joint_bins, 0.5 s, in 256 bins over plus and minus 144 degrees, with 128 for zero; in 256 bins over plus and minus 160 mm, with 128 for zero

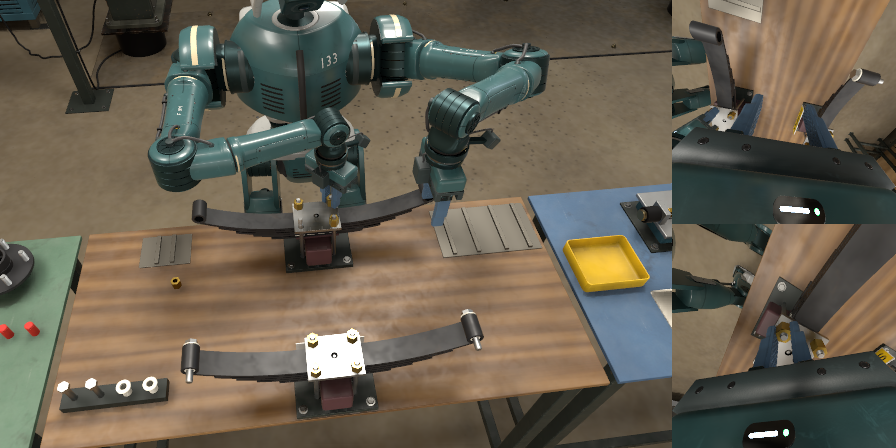R joints 92 7 -90 114 -88 90 154, 291 45 143, 0 0 -100, 73 68 0, 18. L joints 113 41 -91 88 -73 104 -40, 481 209 312, 0 0 -100, 100 1 0, 57. Torso joints 419. Base. Camera 1069 -47 1004, -63 9 -77, 12 99 1

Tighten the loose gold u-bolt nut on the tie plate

128 128 128 128 128 128 135 73 128 128 128 128 128 128 128 132 128 128 128 128
